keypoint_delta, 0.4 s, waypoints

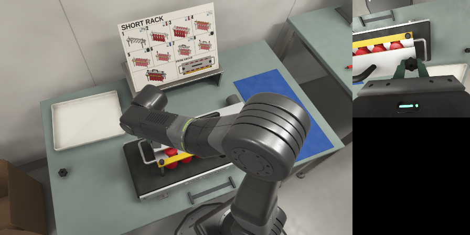R -61 793 375, 0 100 0, -96 0 -28, 30. Base. Camera 1082, 1 87 50, 100 -1 0

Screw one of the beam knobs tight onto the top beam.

R501500500468500479528500521 B500501500
